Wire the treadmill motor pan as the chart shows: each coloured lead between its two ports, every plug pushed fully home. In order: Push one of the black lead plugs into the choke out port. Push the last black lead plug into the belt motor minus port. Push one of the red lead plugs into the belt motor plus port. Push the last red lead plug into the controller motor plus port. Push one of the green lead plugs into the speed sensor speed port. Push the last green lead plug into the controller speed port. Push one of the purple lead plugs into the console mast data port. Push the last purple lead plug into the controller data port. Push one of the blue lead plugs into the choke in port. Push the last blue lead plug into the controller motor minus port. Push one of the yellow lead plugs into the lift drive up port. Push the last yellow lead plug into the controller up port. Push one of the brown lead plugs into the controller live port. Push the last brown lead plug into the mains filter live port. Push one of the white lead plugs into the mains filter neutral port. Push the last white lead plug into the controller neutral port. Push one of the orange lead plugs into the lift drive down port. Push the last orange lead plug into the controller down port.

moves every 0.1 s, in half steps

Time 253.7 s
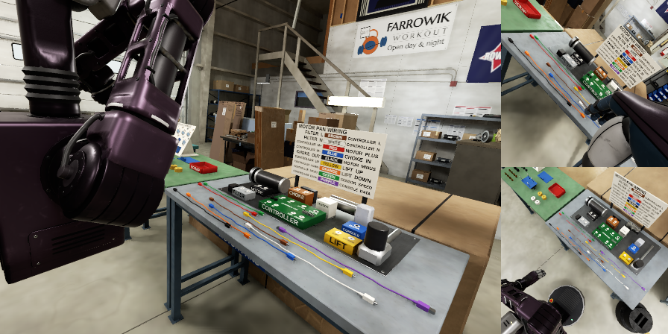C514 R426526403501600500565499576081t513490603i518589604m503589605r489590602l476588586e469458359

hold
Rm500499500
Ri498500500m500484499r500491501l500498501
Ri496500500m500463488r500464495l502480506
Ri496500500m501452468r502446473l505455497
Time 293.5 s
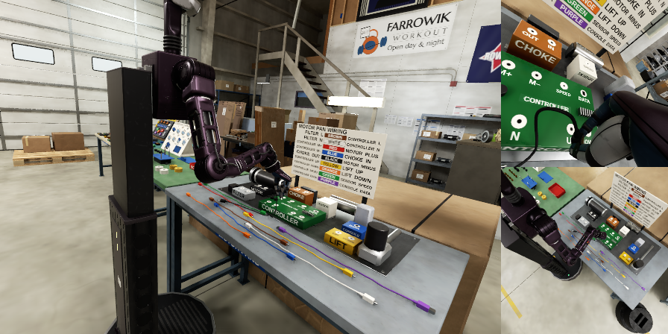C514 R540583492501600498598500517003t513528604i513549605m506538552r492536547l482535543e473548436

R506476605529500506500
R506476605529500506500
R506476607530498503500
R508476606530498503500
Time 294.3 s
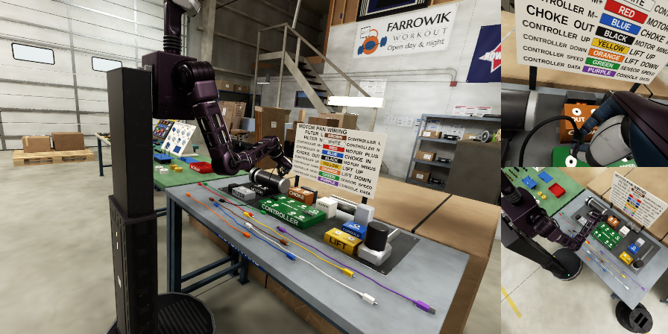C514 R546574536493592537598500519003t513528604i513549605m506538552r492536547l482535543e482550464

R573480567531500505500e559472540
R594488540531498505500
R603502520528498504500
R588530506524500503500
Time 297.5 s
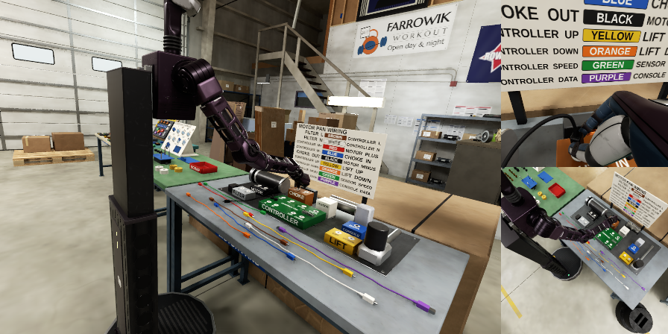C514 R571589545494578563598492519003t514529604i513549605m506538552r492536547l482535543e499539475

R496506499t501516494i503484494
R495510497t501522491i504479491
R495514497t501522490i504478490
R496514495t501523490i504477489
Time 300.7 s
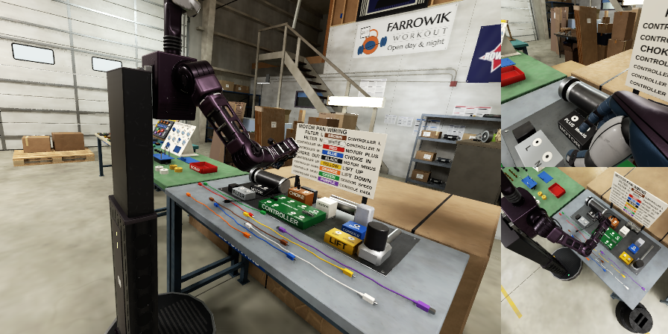C514 R523567532441577523536500593015t513521604i513559606m505536562r492534556l482533550e501537448

R411510505500458500500e509490495
R415526503501458502500e508494506
R423542503501458502500e505500517
R443564505501460502500e508500531
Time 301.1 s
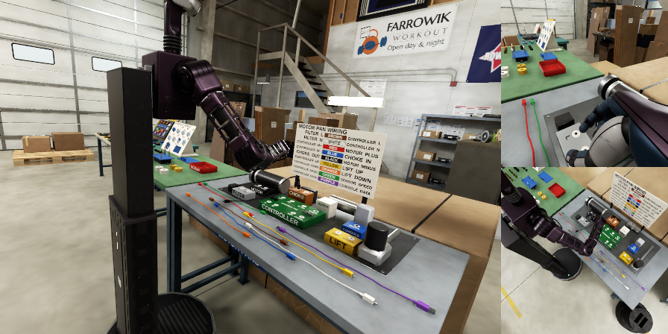C514 R506572532437577505507500600015t513521604i513559606m505536562r492534556l482533550e503536448

R462578506501460502500e513498548
R483584505500462500500e517494562
R497574503500468500500e516492564
R501544502500480500500e509492543
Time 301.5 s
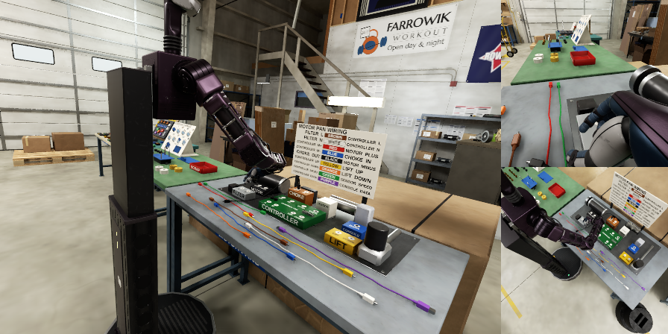C514 R502588532437577489481499598015t513521604i513559606m505536562r492534556l482533550e506535460

R500516500
hold
hold
hold
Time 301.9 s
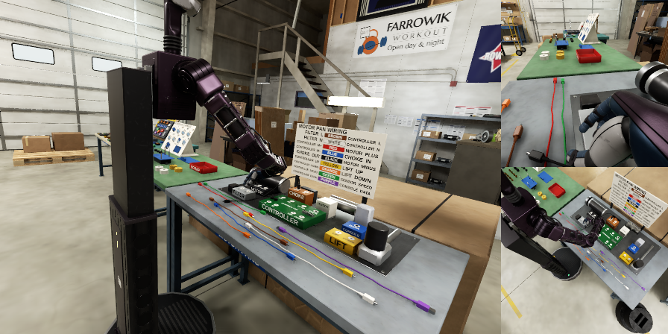C514 R502590532437577486478499598015t513521604i513559606m505536562r492534556l482533550e506535462

R471522494499500498500
R444544488499498498500
R421562483499496498500
R417568484501496497500
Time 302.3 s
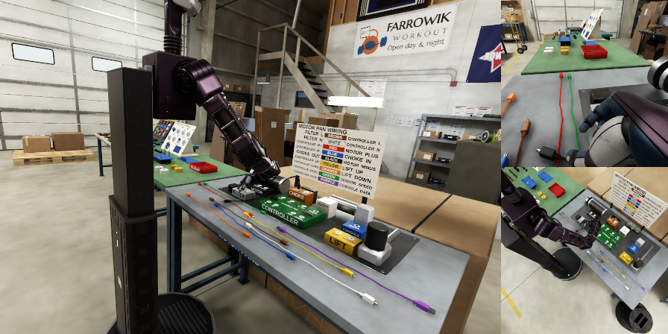C514 R493598530438577485476500597015t513521604i513559606m505536562r492534556l482533550e502538460

R426566485501496497500
R448556489
R471540494
R484530497
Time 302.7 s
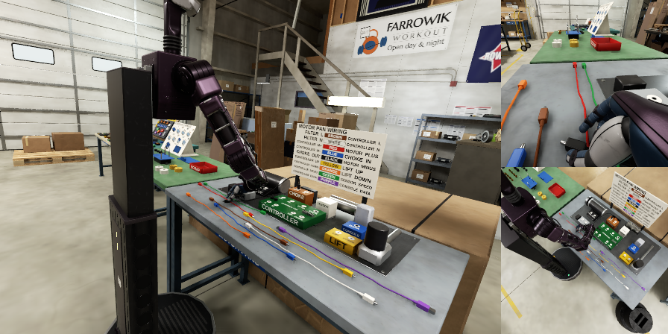C514 R482609527439578485475499597015t513521604i513559606m505536562r492534556l482533550e495543460

R494516500
hold
hold
Rt499500500
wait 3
R501502502
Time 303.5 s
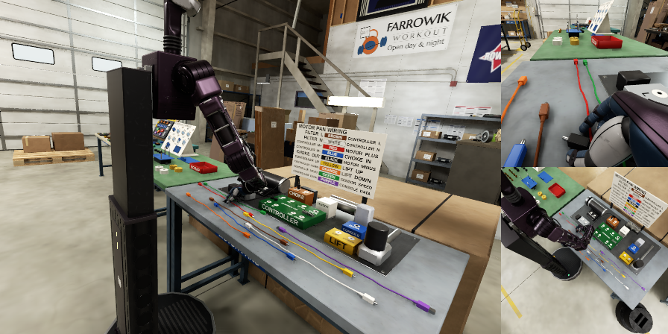C514 R481611527439578485475499597015t513520605i513559606m505536562r492534556l482533550e494544461

Rt498499500
Ri499500500
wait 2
Rt499505500i500494500
hold
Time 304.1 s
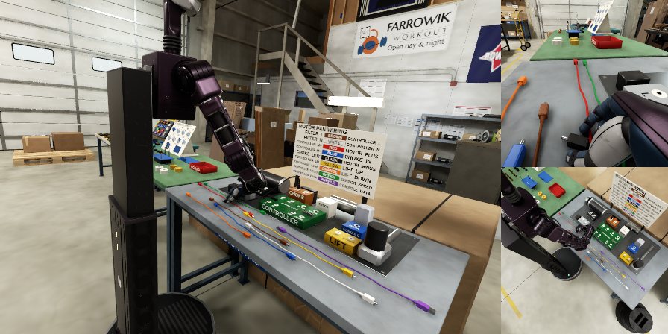C514 R482611527439578485475499597015t513520605i513558606m505536562r492534556l482533550e494544461

Ri500493500
Rt499505500i500493500
Rt499505500i500493500
Rt499505500i500492500
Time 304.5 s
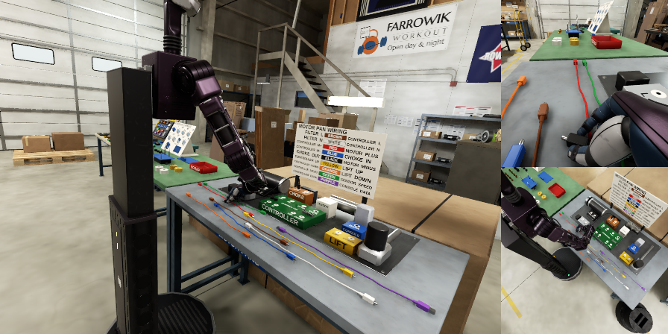C514 R482611528439578485475499597005t513526605i513551606m505536562r492534556l482533550e494544461

Rt499505500i501492499
Rt500506498i502492497r500500499
Rt500511496i502487495m500500498r500500497l500500498
Rt500516494i503483493m500500497
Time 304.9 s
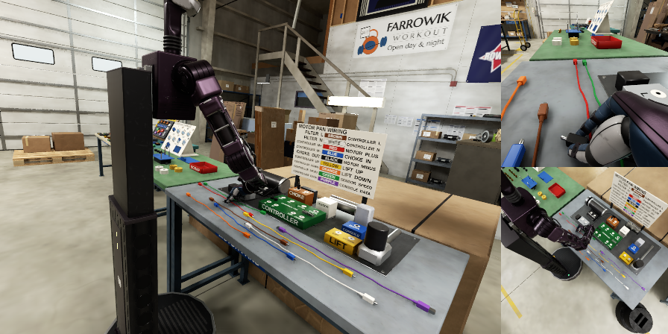C514 R482611527439578485475499597003t514527605i514548606m505536562r492534555l482533550e494544461

hold
R498498501499500498500m500500497r500500498l501500498
R498474501501500496500m500500497r500500498
R500448500501502491500t501513496i502485495r500500498l501500498
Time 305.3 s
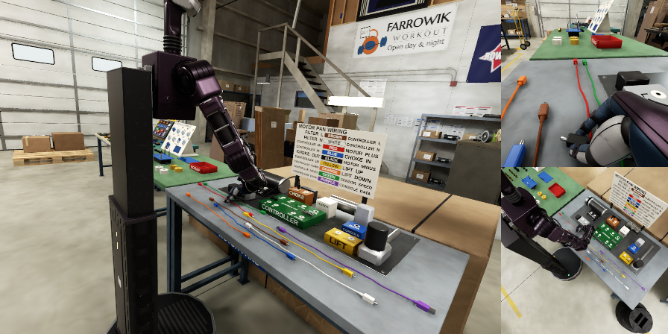C514 R482610527440579485475500597002t512528605i515548606m505537558r492534552l483533547e495543460

R499428498503508482500t502509497i501490496m500500497r500500498l500500498
R497422497506512473500t502511497i500488496r499500498
R500420500508512466500t503513496i500487495m500500498r499500498l500500498
R506422505508514464500t503514496i501486495m500500498r500500498
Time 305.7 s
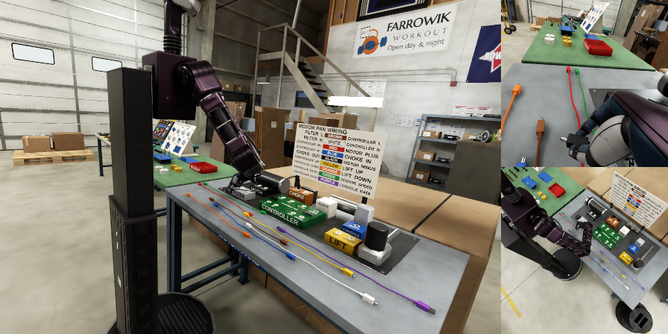C514 R483595527455589491481500598003t513527605i513548606m505537555r492534550l482533545e499538446

R516426512508514464500t503516495i503484494m500501498r500501498l500501498
R529434518506514465500
R543446524506514465500i503483493
R554460525503514463500r500501499l500501499
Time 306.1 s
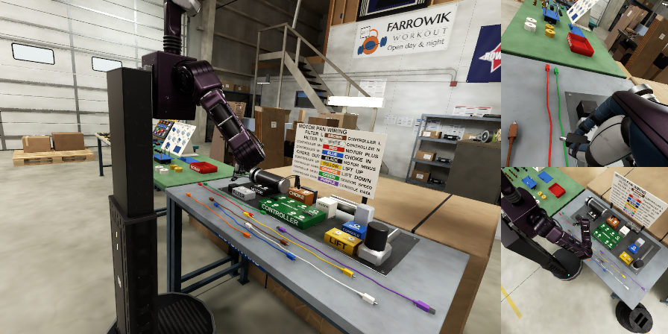C514 R489582530478598499491499600002t513528605i517548607m505538553r492535548l482534543e502535442

R561472527503514461500t502511497i499487495
R563482528501514462500t504510497i495489495r500501499
R564486530501514462500t506508498i494491496r500501500
R562486531499512463500t506510497i497489496l500500501
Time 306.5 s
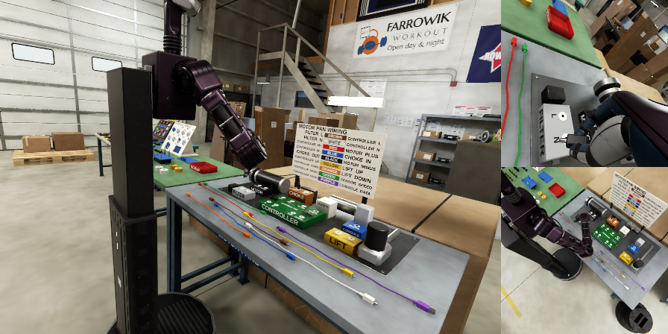C514 R503577536504600501501499600003t513527605i515548606m505538553r492535547l482535543e503535446

R563486533499514463500t505512496i500488496
R561490535499514463500t503514495i502487495
R561490542496514461500t501515495i503486495
R557492549496514461500t499516495i503484494l500500499
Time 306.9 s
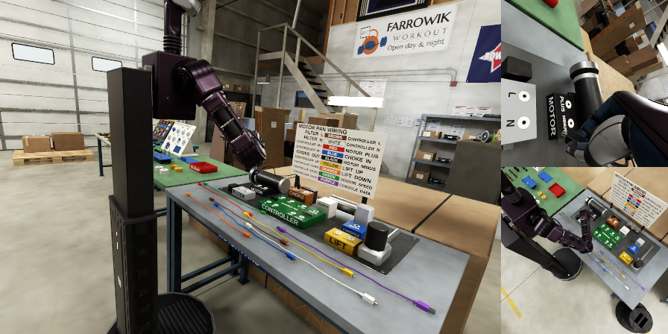C514 R517575542530595497510499599002t517528605i514548606m505538553r492536547l482535543e503537454

R548494558494514462500t499515495
R537498566494514462500t499515495i502483493
R525500574492514463500
R516506577492514463500e475504596
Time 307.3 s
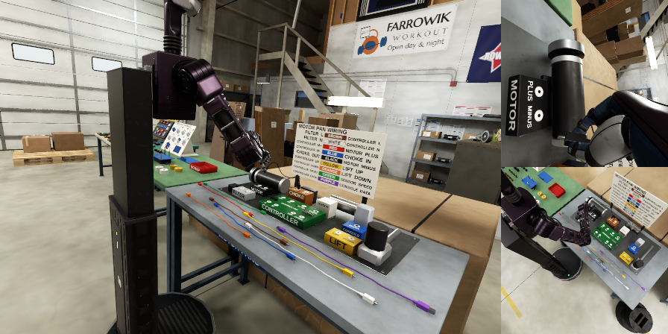C514 R527574555552585489520500598001t514529604i522547606m505538553r492536547l481535543e500539470

R508526571492512461500t503515495i495481491
R502548560490512461500t507515495
R497568537490512468500t510514495
R495578516492508475500i499483493
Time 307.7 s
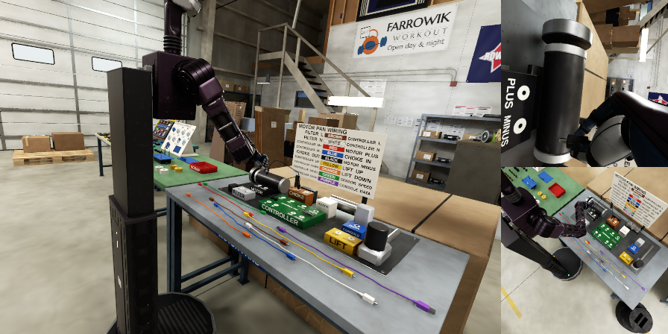C514 R530581566570568478530500595003t513527605i515547606m505538553r492536547l481535543e492540487

R494574502495504485500i501485494
R495560497
R497536497t502516494i495482492
R497514499t501516494i502485494
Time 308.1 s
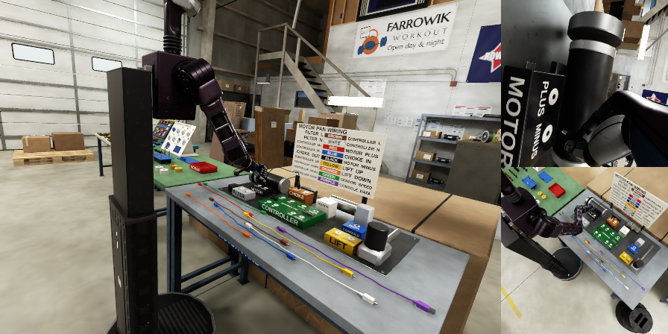C514 R529593566574562475532500595002t520528605i513547606m505538553r492536547l481535543e487541492

Rt496511497i502489496r499500499
Rt494507498i499491497r499500500
Rm500500501l501500501
Ri501491497r500500501
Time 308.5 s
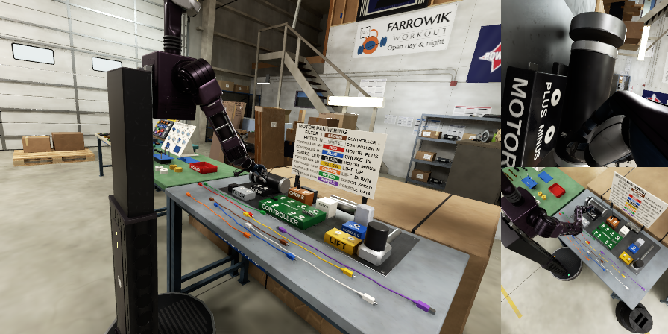C514 R529593566574563476531500595003t515527605i513548606m505538553r491536547l481535543e487541492

Rt499508498m500500502
Rt501510497i502489496m500500501
Rt501511497m500500499
Rr500500499
